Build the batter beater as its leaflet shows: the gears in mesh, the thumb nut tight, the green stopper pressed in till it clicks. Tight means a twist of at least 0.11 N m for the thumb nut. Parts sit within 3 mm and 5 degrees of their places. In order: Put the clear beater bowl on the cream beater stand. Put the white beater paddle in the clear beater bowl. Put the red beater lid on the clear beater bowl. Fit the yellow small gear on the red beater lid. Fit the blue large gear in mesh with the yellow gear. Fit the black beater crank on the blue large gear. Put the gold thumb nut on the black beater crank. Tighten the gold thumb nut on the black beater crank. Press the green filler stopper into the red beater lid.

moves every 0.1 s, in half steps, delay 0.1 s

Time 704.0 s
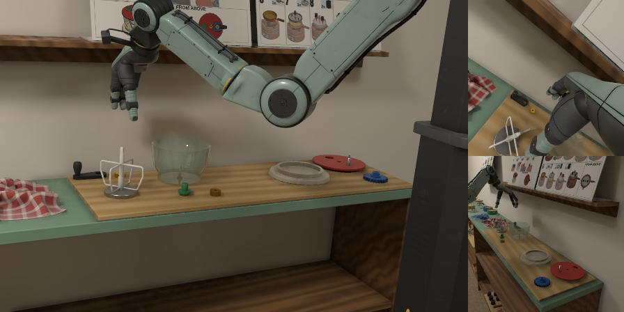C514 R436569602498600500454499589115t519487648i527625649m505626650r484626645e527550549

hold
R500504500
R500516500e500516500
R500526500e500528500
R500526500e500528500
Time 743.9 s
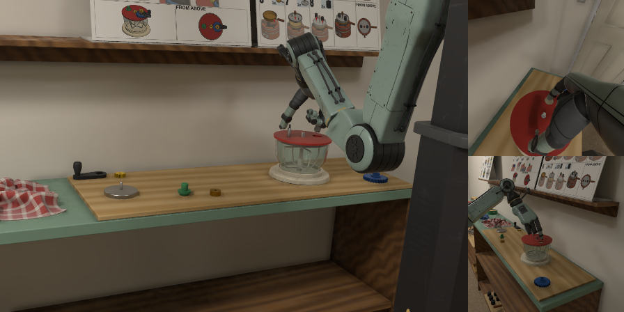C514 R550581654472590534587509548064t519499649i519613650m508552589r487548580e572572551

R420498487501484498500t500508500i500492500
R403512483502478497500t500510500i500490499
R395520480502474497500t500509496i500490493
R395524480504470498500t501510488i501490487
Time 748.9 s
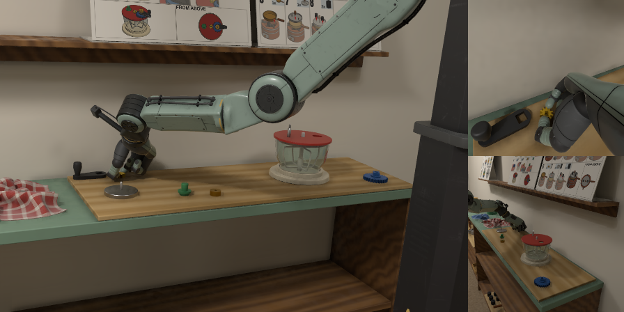C514 R431619627461591517535497594010t523535629i524575631m508552581r487549572e522550555

R506494502t499502499r500501499
R515480503m500501501
R533472508500498500500r500500501
R557474512500496500500t500502499r500500501
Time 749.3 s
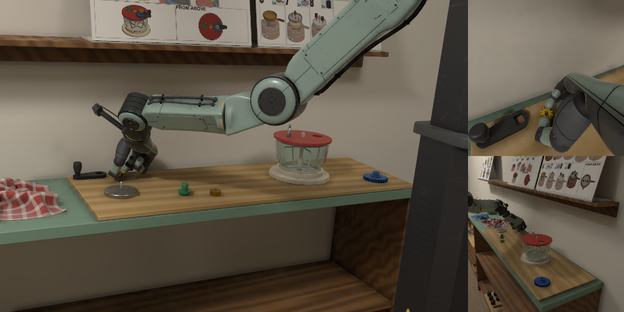C514 R433616628461591517534497594010t522535629i524575631m508553579r487550570e527554554

R572478512500496500500t500503499i500495498
R580476513500494500500t501504498m500500498r500501499
R589474514500492500500i501494497r500501498
R594474517500492500500t500505498m500501497r500501498
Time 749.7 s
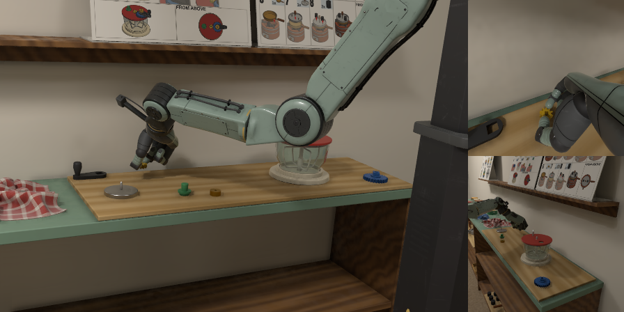C514 R449611630460591515530497595010t523535629i524575631m508553579r487551570e544564551

R601472522500490500500i501493497r500501498
R604466524500488500500
R604462524500486500500m500500499
R603460526500486500500
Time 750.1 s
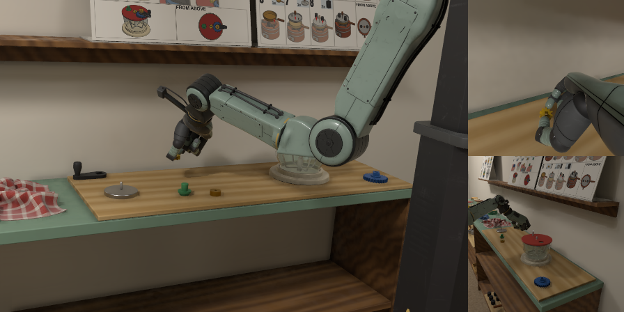C514 R469605634459590512524498597011t522535629i524575631m508554576r487552568e557569548

R603458530500488500500
R603456533501486498500
R600452533501486498500
R599450535500486500500
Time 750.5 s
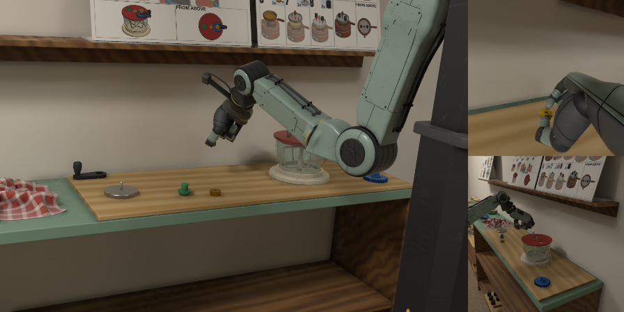C514 R494594641458590507512497599010t522535629i524575631m508554576r487552568e571573544

R600452538498486499500
R600456538498488499500
R599460535500488500500
R601466532500488500500
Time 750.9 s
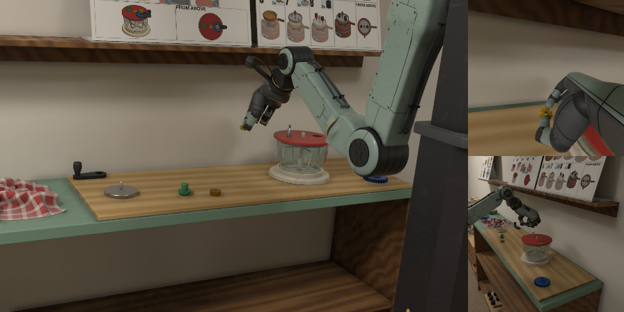C514 R516584649457590502501498600010t522535629i524575631m508554576r487552568e576573547

R606474528501490498500
R606484525501490498500
R603494526500490500500
R588506523498494499500
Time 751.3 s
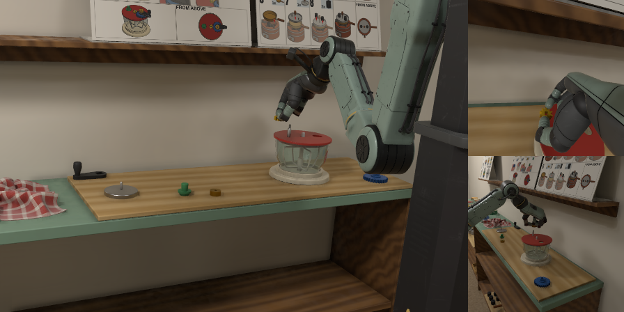C514 R536579654457590500494497600010t522535629i524575631m508554576r487552568e579572550

R562520515498496499500
R533524508
R512512503
R500504500501500498500t501505498i501495498
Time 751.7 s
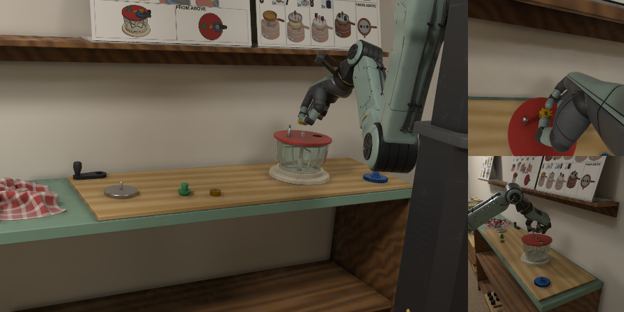C514 R551582658457590497490498599010t522535629i524575631m508554576r487552568e583572552

R498500499t501503498i501496498
Rt501502498i501497498m500500502r500499501
R500502500499502497500m500499503r500499502
R499506497498502496500m500499504r500499503
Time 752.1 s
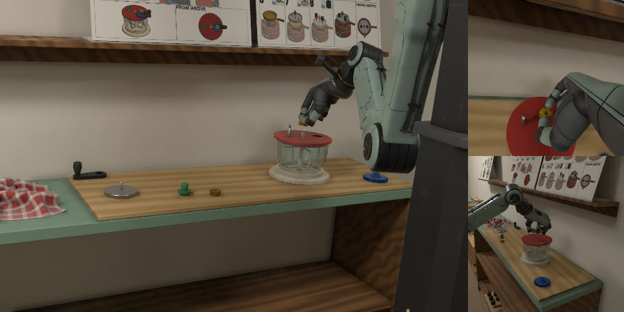C514 R551582658458591498490498599010t523535629i524575631m508554577r487551568e583572552

R501508496497502493500
R501508496497502493500
R499508494497502493500
R498510496
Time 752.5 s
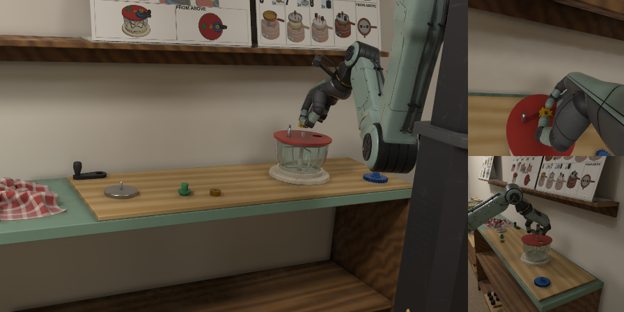C514 R551584657462592497491500600010t523535629i524576631m508553580r487551571e582572551

R499510497499500497500
R499512497
R499510497
R500508500
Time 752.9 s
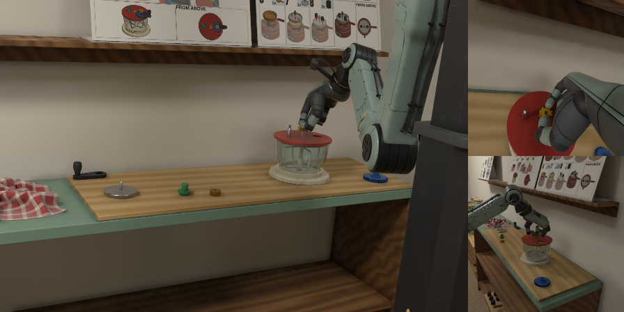C514 R551587656463593496491501600010t523535629i524576631m508553580r487551571e582572550

R502504501
R502504501
R500506500
R500500500t499502499i500495499r500499501
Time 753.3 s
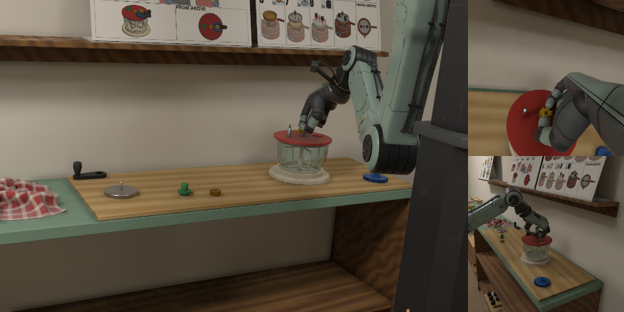C514 R551587656463593496491500600010t523535629i524576630m508553580r487551571e582572550

Rr500499500
Rm500500499r500500499
hold
hold
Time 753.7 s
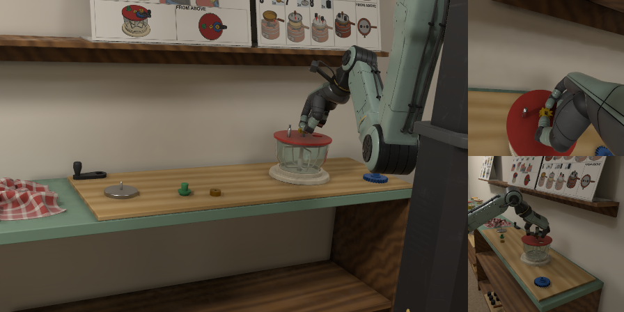C514 R551587656463593496491500600010t523535629i524575631m508553579r487550570e582572550

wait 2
R499500502500498500500i501495498m500500499
R498500503503496499500t500503498m500501498r500501499
Rt500504498i501494497m500501498r500501498
R500502500m500501498
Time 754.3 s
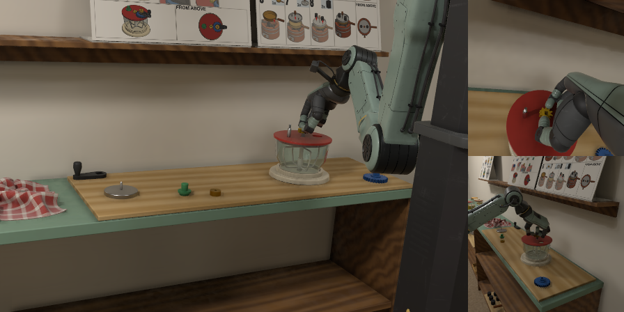C514 R551587657464593497490499599010t523535629i524575631m508554578r487551570e582572550

R498504499
R499506497r500500499
R499508497
R499500502t499505498i501493497
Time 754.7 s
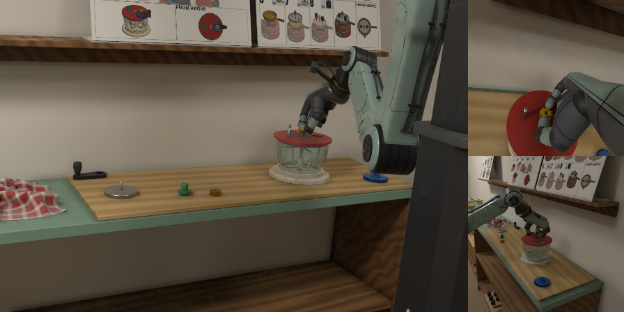C514 R550588656463593497490499599011t523535629i524575631m508554576r487551568e582572550

hold
R500500500t500505498
hold
hold
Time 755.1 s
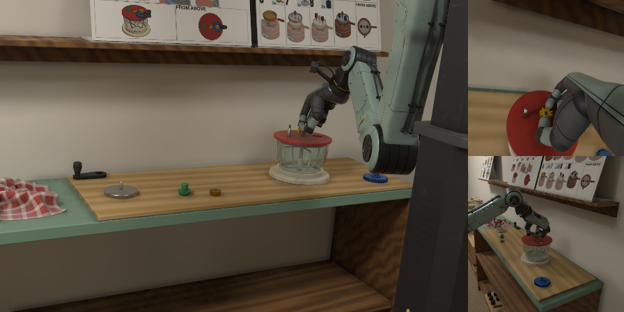C514 R550587656464593497490499599011t522535629i524575631m508554576r487551568e582572550

hold
R500502500499500502500
R502500501495502504500
R503500502494502506500
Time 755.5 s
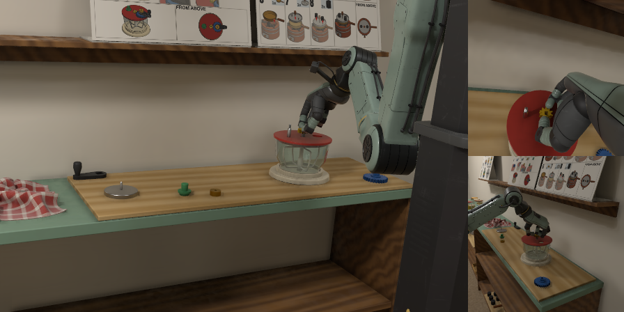C514 R550587656463593496490500599011t523535629i524575631m508554576r487551568e582572550

R503502502
R502504501
R500504500
R498504499
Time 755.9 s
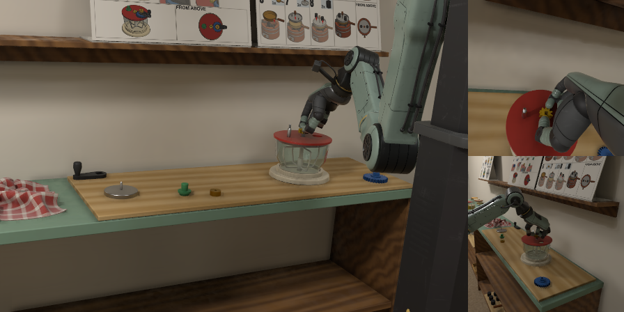C514 R551588657461592494490502600011t523535629i524575631m508554576r487551568e583572551

R498506499
R499510502
R500510500
R498508499
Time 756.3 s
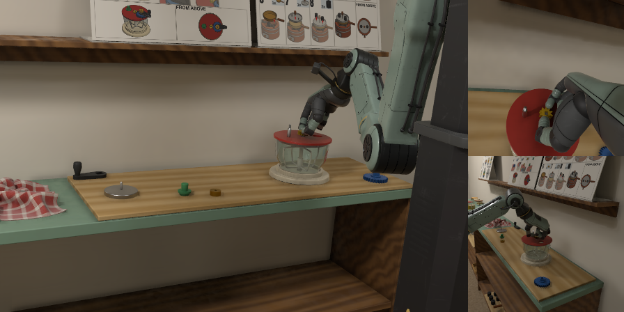C514 R551590657461592494490502600011t523535629i524575631m508554576r487551568e582572550

hold
hold
hold
Rt500502499i501497499
Rt500499500i500500501
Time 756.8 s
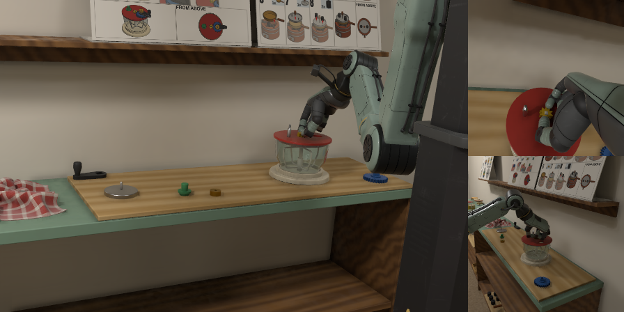C514 R551590657461592494491502600011t523535629i524575631m508554576r487551568e582572550

Ri500501500
Rt500499500
Rt500499500i500502500
Rt500498500
Rt500494500i499506500m500500501r500499501
